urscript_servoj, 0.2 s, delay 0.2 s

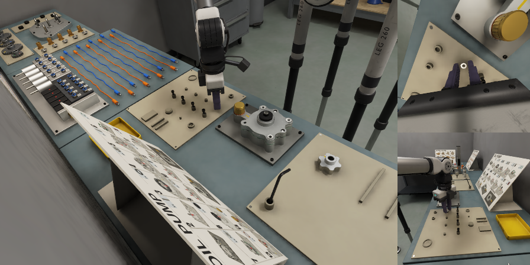R joints 67 95 -97 129 -91 82 -88, 609 -19 20, 0 0 -100, 50 87 -1, 21. Torso joints 575. Base. Camera 923 521 527, -28 -65 -71, -85 51 -13
servoj([1.1700, 1.6508, -1.6885, 2.2588, -1.5835, 1.4345, -1.5362])
rq_move(207)
set_torso([0.575])
set_base([0.000, 0.000, 0.0000])

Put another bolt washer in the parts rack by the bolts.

servoj([1.1551, 1.6781, -1.6344, 2.2584, -1.5277, 1.4592, -1.5240])
